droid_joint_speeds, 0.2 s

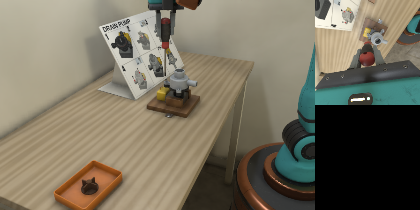R joints -6 -4 92 0 91 -100, 615 56 271, 0 0 -100, -96 -28 0, 32. Camera 508 1040 526, 12 -87 -48, -99 -13 0

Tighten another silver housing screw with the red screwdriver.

[0.02, 0.00, 0.03, 0.02, -0.03, -2.07, 0.80]
